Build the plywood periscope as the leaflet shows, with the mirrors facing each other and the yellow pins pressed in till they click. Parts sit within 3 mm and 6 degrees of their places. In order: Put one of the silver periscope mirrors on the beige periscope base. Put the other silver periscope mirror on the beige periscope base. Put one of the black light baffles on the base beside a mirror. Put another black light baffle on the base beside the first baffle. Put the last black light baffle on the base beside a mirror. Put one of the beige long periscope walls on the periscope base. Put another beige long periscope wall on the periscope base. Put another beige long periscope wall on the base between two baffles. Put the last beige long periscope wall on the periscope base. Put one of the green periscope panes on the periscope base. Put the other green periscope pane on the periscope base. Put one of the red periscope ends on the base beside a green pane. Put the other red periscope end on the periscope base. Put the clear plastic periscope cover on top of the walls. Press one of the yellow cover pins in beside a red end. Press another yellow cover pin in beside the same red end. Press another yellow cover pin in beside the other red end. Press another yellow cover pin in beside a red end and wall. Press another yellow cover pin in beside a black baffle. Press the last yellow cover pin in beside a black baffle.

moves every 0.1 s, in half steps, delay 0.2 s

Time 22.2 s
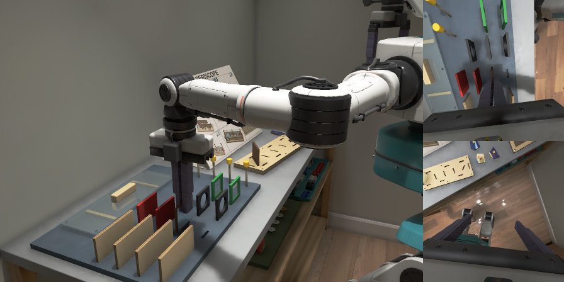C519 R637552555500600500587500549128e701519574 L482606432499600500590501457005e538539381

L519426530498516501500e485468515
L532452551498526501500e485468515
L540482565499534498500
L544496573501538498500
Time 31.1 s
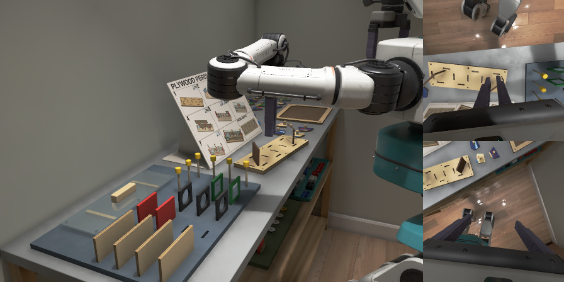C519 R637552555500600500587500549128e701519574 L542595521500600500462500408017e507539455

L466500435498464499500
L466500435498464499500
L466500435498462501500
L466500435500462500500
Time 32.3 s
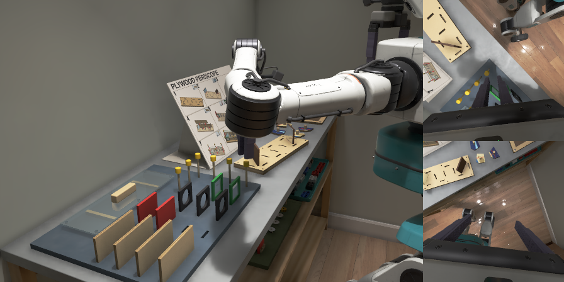C519 R637552555500600500587500549128e701519574 L519595477500600501549501413022e516543405

L466500435500462500504
L466500435498464501500e542510457
L467500437498464501500e539512462
L470502440500464500500
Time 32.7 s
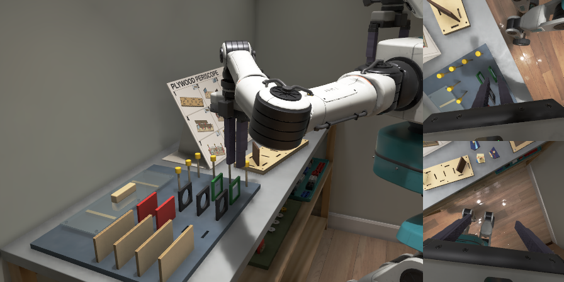C519 R637552555500600500587500549128e701519574 L512595462500600501572501431022e526543391

L474508445500468500505
L477522457498476501500
L483532470498482501497
L491530482500490500500
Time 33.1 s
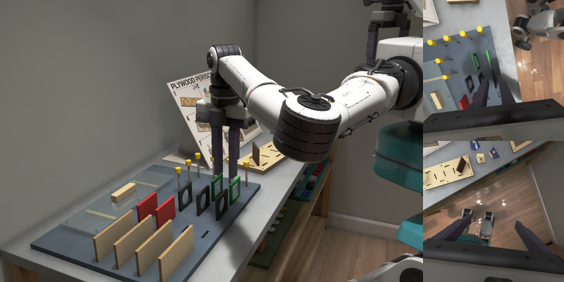C519 R637552555500600500587500549128e701518574 L505596450500600501587501451027e534545383

L498524492500496500500
L499512498500500500507
L500504500500500500500
hold
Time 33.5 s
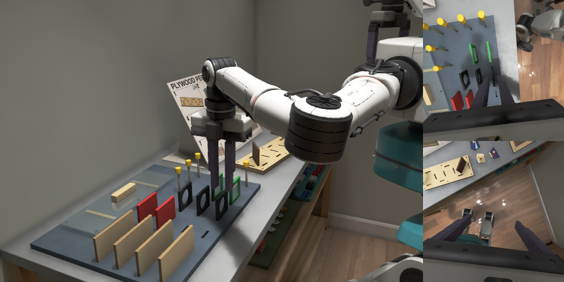C519 R637552555500600500587500549128e701518574 L504602447500600500590500457024e538545380

hold
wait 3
L499518502
L499536502
L500542500
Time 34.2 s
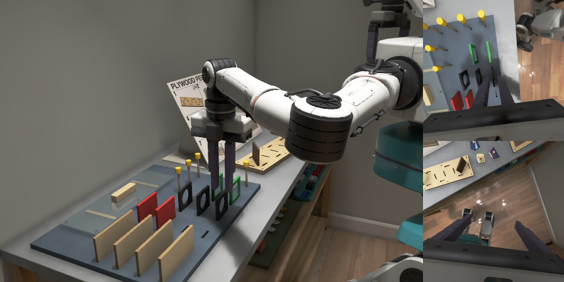C519 R637552555500600500587500549128e701518574 L503602447500600500590500457024e538545380

L500536500
L500520500
L500506500
hold
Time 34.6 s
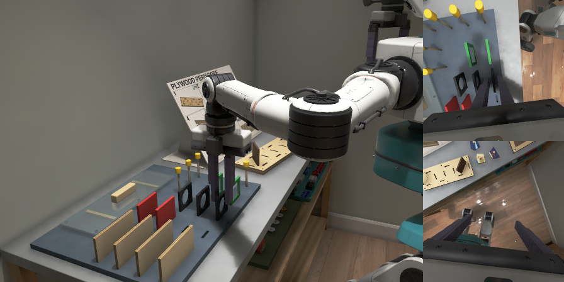C519 R637552555500600500587500549128e701518574 L503611447500600500590500457024e538544380

L500500500500500500476
hold
hold
hold
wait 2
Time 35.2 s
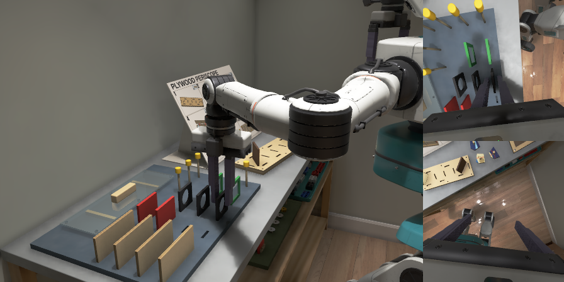C519 R637552555500600500587500549128e701518574 L503611447500600500590500457024e538544380

hold
hold
L500476500
L500450500
L500430500
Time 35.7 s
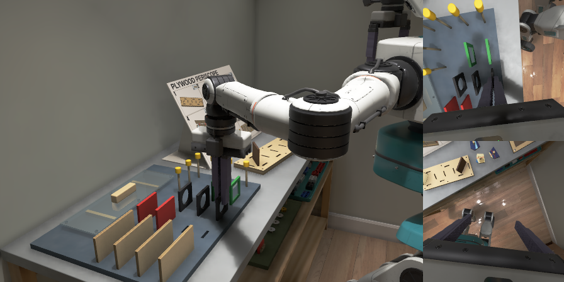C519 R637552555500600500587500549128e701518574 L503611447500600500590500457006e538544380

L501418502
Re500500500 L506416515500494500500e480474516
L513426532498486501500e473460522
L525454557498476499500e459464537
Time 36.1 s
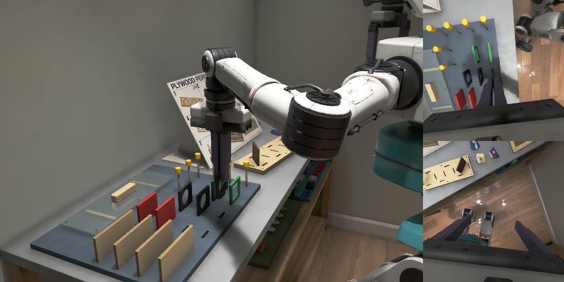C519 R637552555500600500587500549128e701518574 L503594447500600501590501457006e537543381

L533482578499466498500
L535496586502462499500
L535500586502464499500
L535500586502464499500
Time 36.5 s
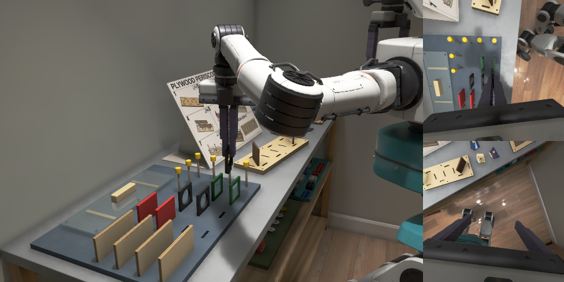C519 R637552555500600500587500549128e701519574 L508586458500600499596500473006e528537389

L536500587502462499500
L535500586500462500500
L535500586500462500500e454518594
Re502498499 L535500586502462499500e465510595
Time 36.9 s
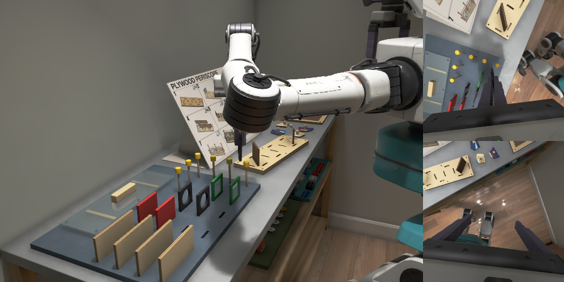C519 R637552555500600500587500549128e701518574 L517586479500600500600500504006e516540405

L535500586502462499500
L533500584502462501500
L535500584500462500500
Re498500501 L537500585500464500500e493490592
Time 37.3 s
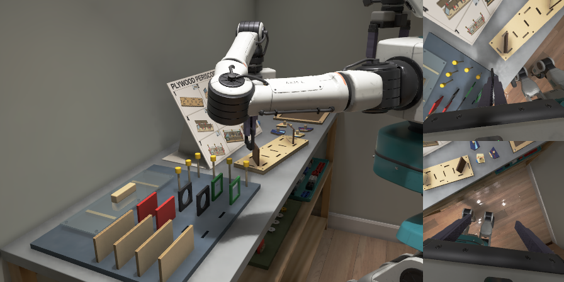C519 R637552555500600500587500549128e701518574 L525586498500600500595500532006e508544427

Re500500500 L535500586502464499500e501472583
L533500586502462501500e506468579
L535500584502462501500e510478578
L534500580502466499500e515474573
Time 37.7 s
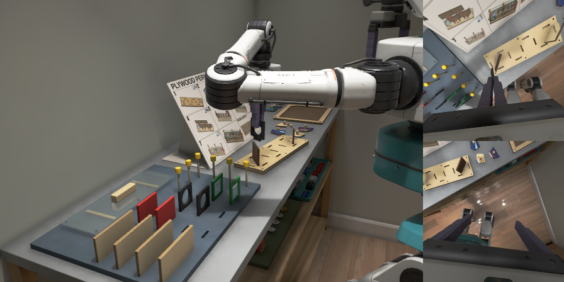C519 R637552555500600500587500549128e701518574 L532586517500600499582500557006e506542448

L529504571502470499500e515478560
Re497508503 L522514556502476501500e516490547
L516524539502482501500
L508526521502490499500
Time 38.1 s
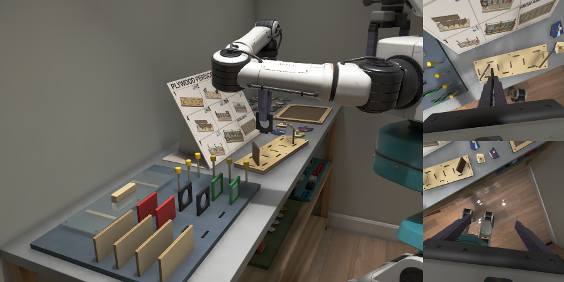C519 R637552555500600500587500549128e702518574 L539586533500600499565501576006e509536465

L502522508
L501512502
L500504500
hold
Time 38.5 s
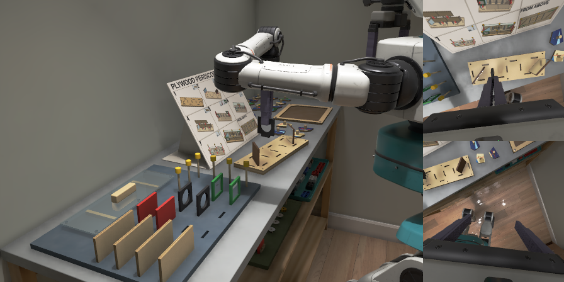C519 R637552555500600500587500549128e701519575 L541591537500600500560500580006e511537470

hold
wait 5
L500524500
L500550500
L500566500
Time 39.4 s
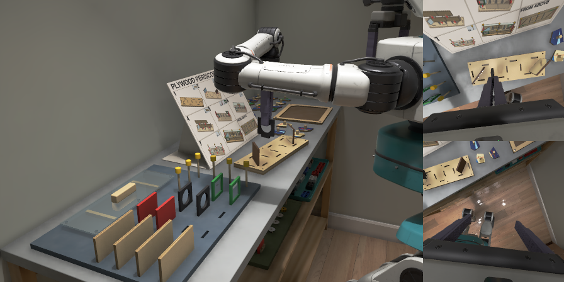C519 R637552555500600500587500549128e701519575 L541592537500600500560500580006e511538469

L500566500
L500550500
L500532500
L500522500
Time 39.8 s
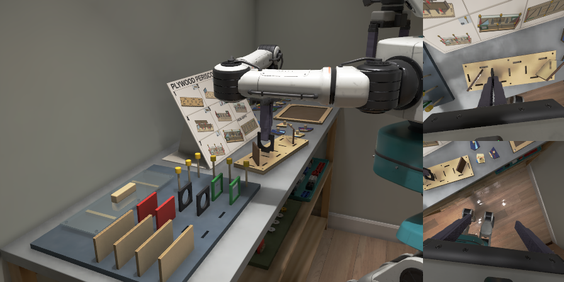C519 R637552555500600500587500549128e701519575 L541604537500600500560500580006e510543469

L500518500
L500510500
hold
hold
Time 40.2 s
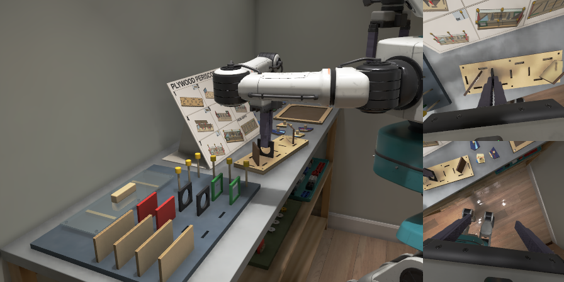C519 R637552555500600500587500549128e701519575 L541610537500600500560500580006e510546468

L500502500500500500514
L500502500500500500508
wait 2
L500502500
hold
